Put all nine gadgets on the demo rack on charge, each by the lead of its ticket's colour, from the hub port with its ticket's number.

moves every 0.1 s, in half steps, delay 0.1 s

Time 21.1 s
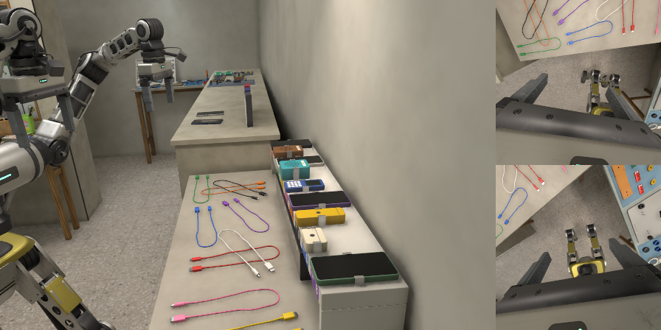C521 R391551432500600500469500405110e353530381 L429557522500600500469500405110e371529555

hold
B500500502
B501500509
B503500518
B504500528
L501500502 B505500536
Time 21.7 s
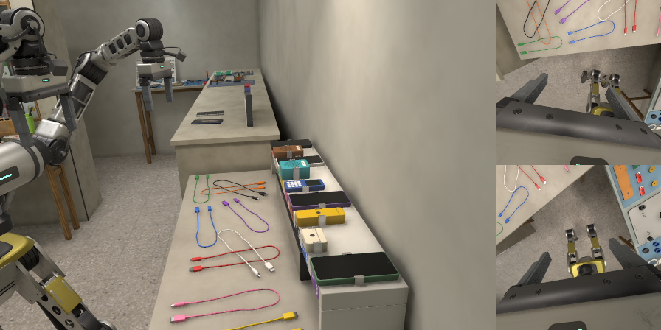C521 R394551436500600500474500404110e357530383 L427557528500600500474500404110e367529557

R501500502 L499500503 B506500544
B508500552
B509501560
B509501566
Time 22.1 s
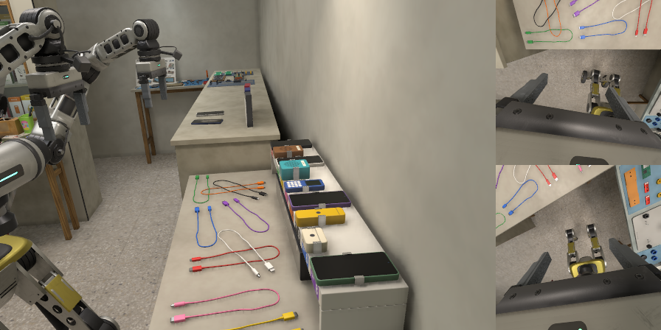C521 R399551446500600500486500401110e372530390 L421557541500600500486500401110e355529564

L499500503 B510501571
B511501575
R500500500 B511501578
B511501581
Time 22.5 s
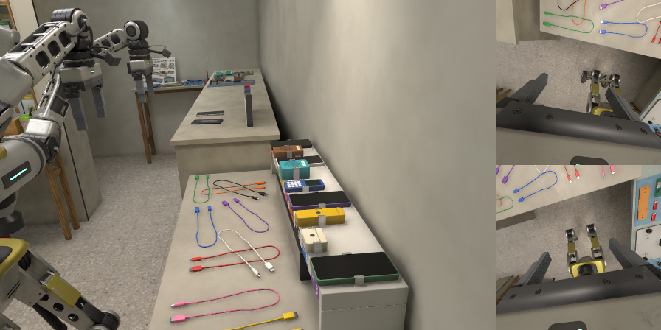C521 R406551466500600500510500401110e391530404 L404557565500600500510500401110e337529570

B512500583
B512500584
B512501583
B512501581
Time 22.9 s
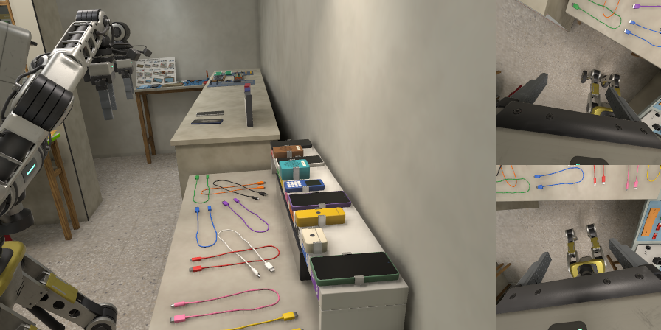C521 R407551488500600500535500406110e408530425 L381557583500600500535500406110e315529572

B511501579
R500500500 B510501575
B510501570
B510501565
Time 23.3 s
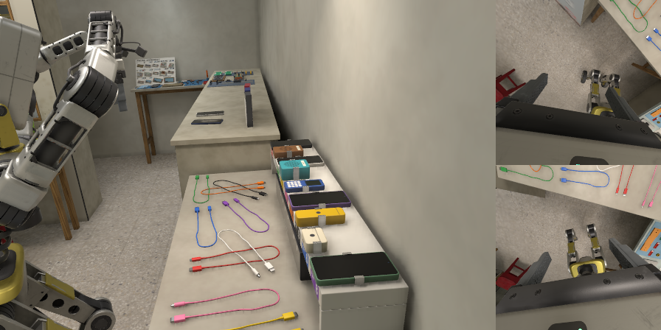C521 R403551508500600500555500416110e419530446 L357557594500600500555500416110e295529569

B509500559
B507500552
L501500497 B506500544
B505500536
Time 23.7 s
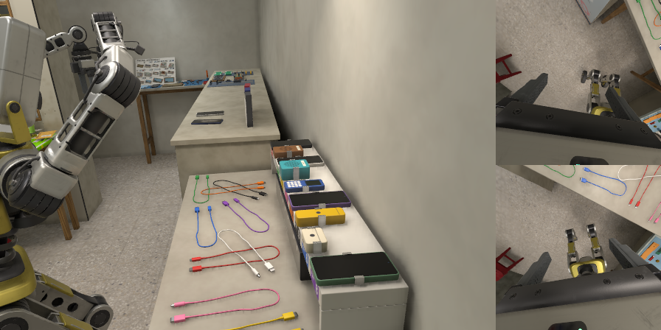C521 R398551521500600500567500426110e423530463 L339557599500600500567500426110e282529564

R502500499 B504500527
B502500518
R501500497 L502498499 B501500508
B502500498
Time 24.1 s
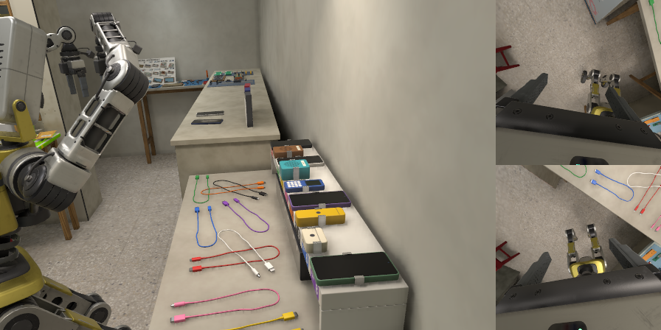C521 R396551526500600500571500430110e425530469 L332557600500600500571500430110e277529562

B506500487
B511500476
L503502501 B516500464
L504502501 B521499454
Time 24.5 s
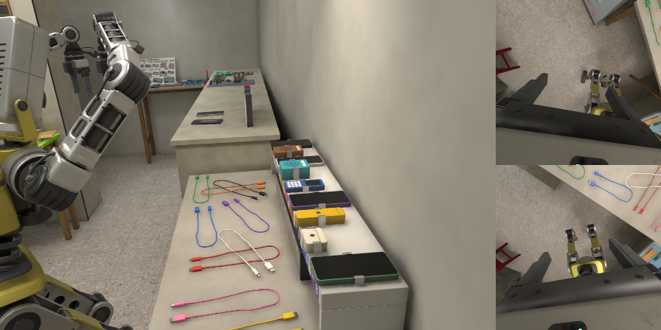C521 R401551525500600500568500427110e427530465 L341557602500600500568500427110e286529568

R504500499 B525499444
B528498436
B531498429
L502498499 B533498425
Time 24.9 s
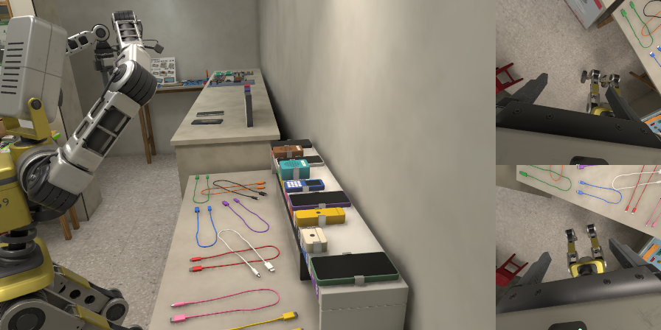C521 R418551519500600500554500416110e434530455 L372557606500600500554500416110e315529582

B534498422
B535497421
R499500498 B535497421
B534497423
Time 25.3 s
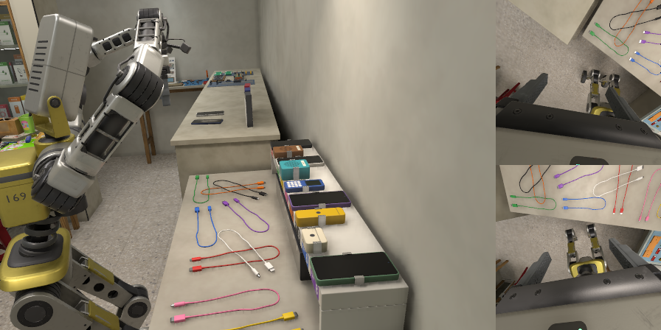C521 R442551505500600500531500405110e440530441 L420557601500600500531500405110e353528593

B532498427
B529498433
B526499441
L498500501 B522499449
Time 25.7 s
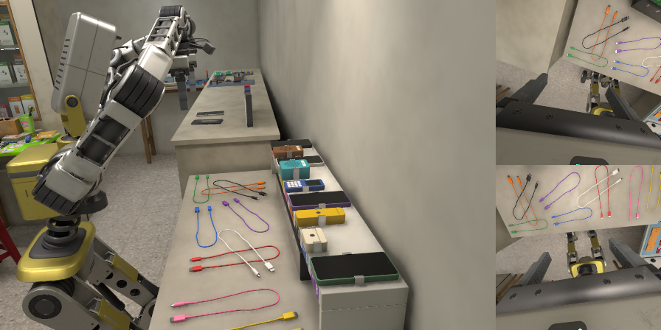C521 R457551491500600500511500401110e442530429 L455557589500600500511500401110e388528594

B518499459
B513499470
R498500501 B508500482
L496500501
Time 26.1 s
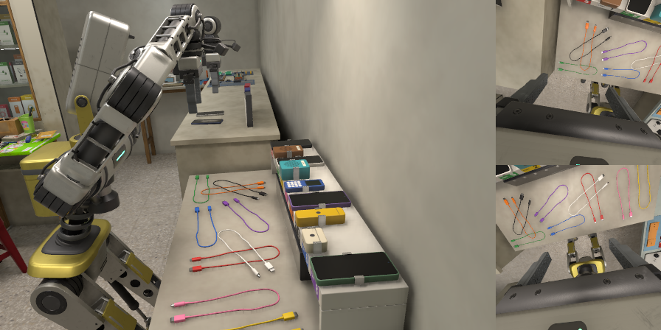C521 R463551483500600500502500400110e442530422 L469557581500600500502500400110e404529592

R497500505 L495500504
R499498503
L500500500
hold
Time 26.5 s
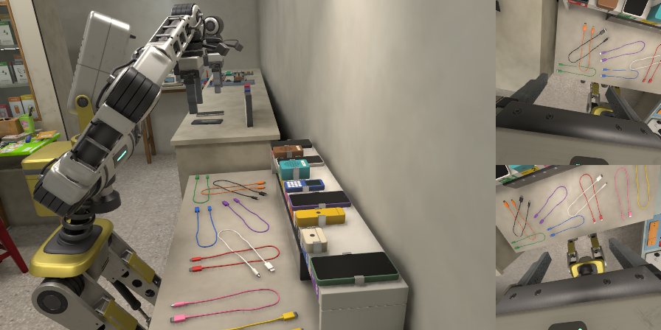C521 R462551483500600500501500400110e442530423 L469557581500600500501500400110e403529593

hold
hold
R501502491499500498460
R506506479499500498460e491496478
R509512459501500496460e478490454
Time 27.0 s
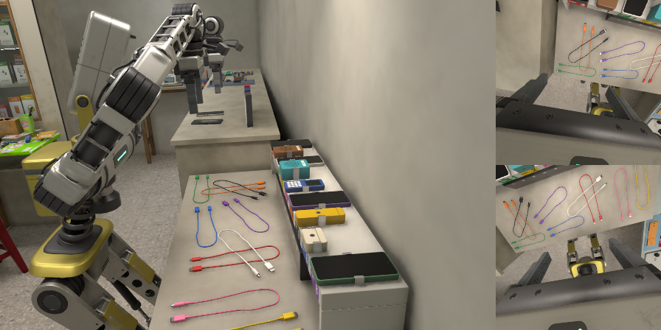C521 R463551482501600500501500400093e442529421 L470557581500600500501500400110e404529593

R512518441500500494460e470490436
R515524425501498491462
R519528418501498489500
R523534417501500489500e484528419
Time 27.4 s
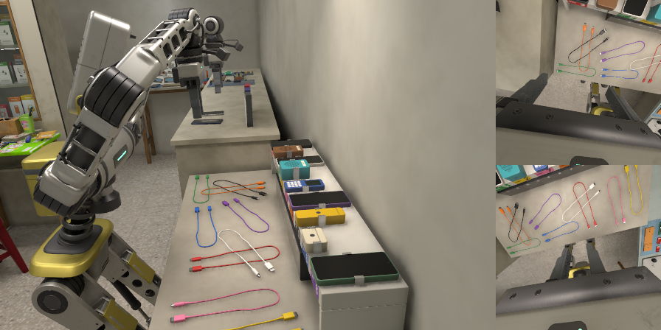C521 R466557466507600500502500400031e437531405 L470557581500600500501500400110e404529593

R521538417498500488500
R521542419498500488500
R522544421500500487500
R525548424500500487500
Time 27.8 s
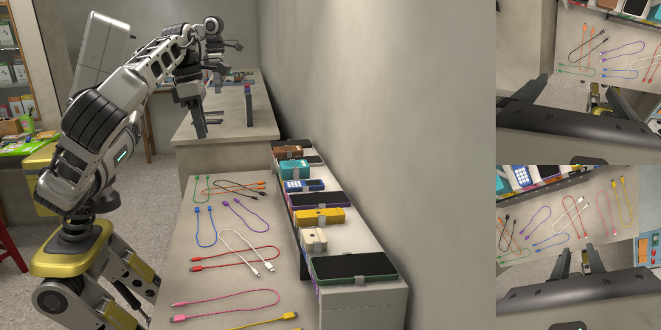C521 R471565449516599500502500400031e433539389 L470557581500600500501500400110e404529593

R528550427500500487500
R529552429500500487500
R527554430500500487500e466548444
R526558432499500485500
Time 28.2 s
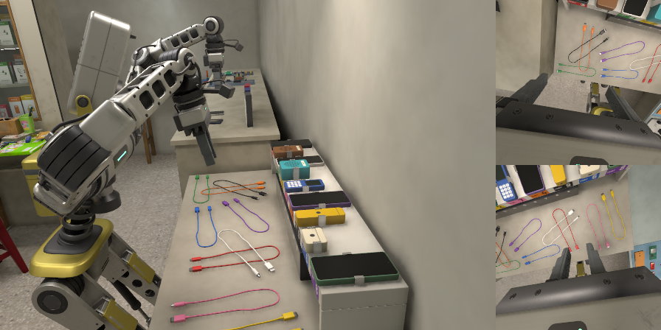C521 R476577434525597500502500400031e427549376 L470557581500600500501500400110e404529593

R525562437499500485500
R523564442500500487500
R521566444502500487500
R520568447501500485500
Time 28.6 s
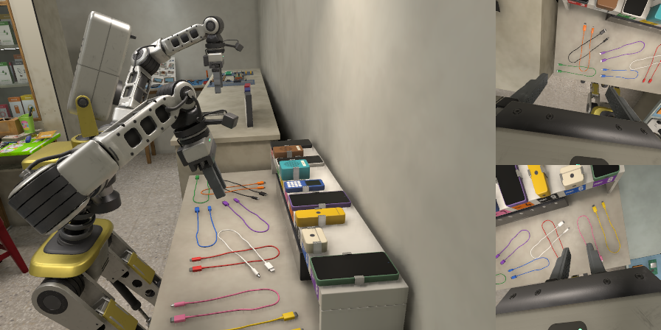C521 R481590421535594501502500400031e419561367 L470557581500600500501500400110e404529593

R520574451499500485500
R523576454499500485500
R524576458500500487500
R521572463501500489500
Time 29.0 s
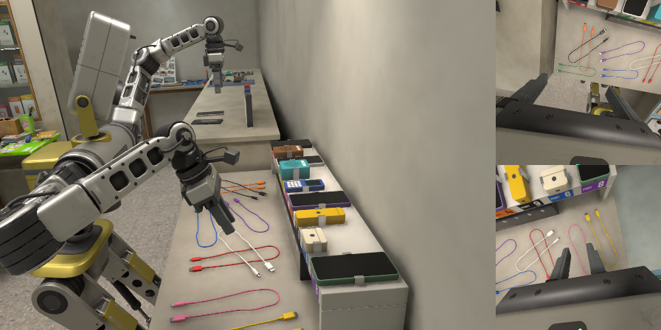C521 R486606411545589501502500400031e411572361 L470557581500600500501500400110e404529593

R518564471501500489500
R513544481499500492500
R507526489501500496500
hold
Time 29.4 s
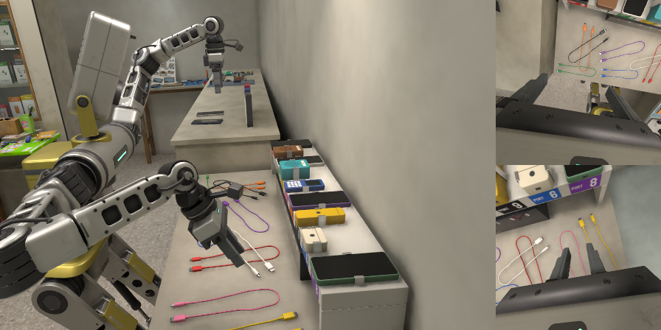C521 R489616406549587501503500400031e407577359 L470557581500600500501500400110e404529593

R501504497
hold
R500500500
hold
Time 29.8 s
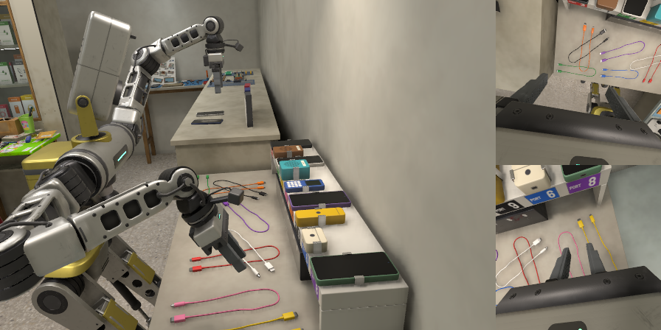C521 R489617406550587501502500400031e406577359 L470557581500600500501500400110e404529593

L499500503
L496500508499496498500
L494500515499492496500
L491502522496488495500
L488504527496486493500
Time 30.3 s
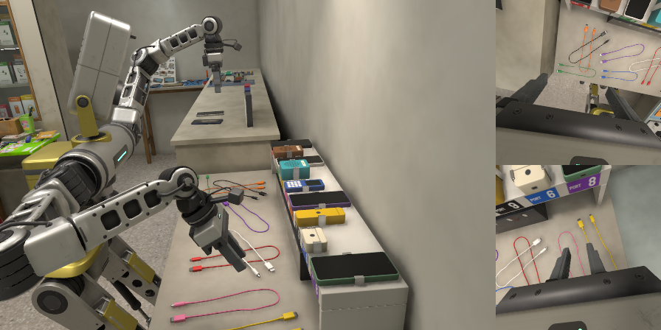C521 R489617406550587501502500400031e406577359 L468557585503600498508498400110e401530595

L485506532494482489500e467514522
L483508537492478488500
L480512540490476489500
L480518542487474487500e459532528
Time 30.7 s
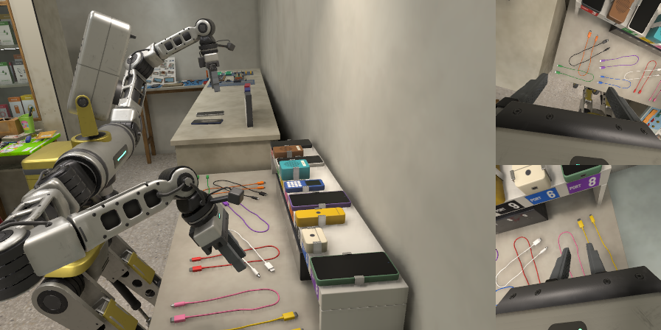C521 R489617406550587501503500400031e406577359 L464559593512599493523490403110e394535601

L484524541485472486500
L489530537482472485500
L500542532480472484500e466558537
L516552518477474480500
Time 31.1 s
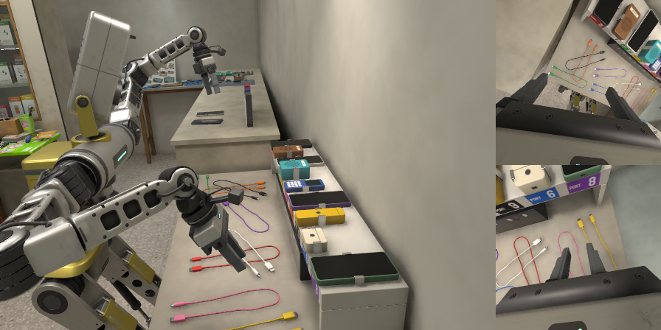C521 R489617406550587501503500400031e406577359 L463566600524596485539476411110e385546608

L534558499473476477500e480580536
L552562478468478475500
L563556456466482473500
L570548430464490474500
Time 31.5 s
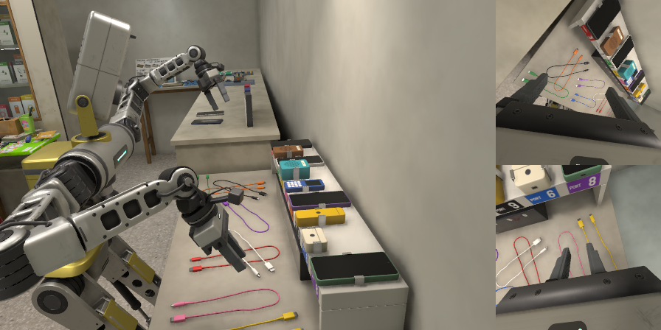C521 R489617406550587501502500400031e406577359 L475579593546582467545446429110e384564615

L566540413467500477500e539592516
Re500498500 L558540403475512483500e556588511
L547544396485524488500e568580502
R500500500499500498500e500494500 L540544386497534491500e580564492
